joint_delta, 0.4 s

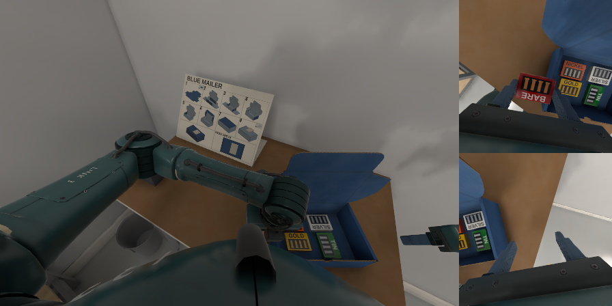R joints 51 108 -81 124 78 -46 17, 301 -457 121, 27 3 -96, 10 -99 0, 78. L joints 70 2 -94 111 61 -98 114, 295 -63 116, 17 3 -98, 10 -100 -2, 69. Torso joints 495. Base. Camera 110 8 574, 70 7 -71, 10 -99 0

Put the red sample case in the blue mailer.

R499499499500498501502500 L502316513236502535422491 T501 B500500500
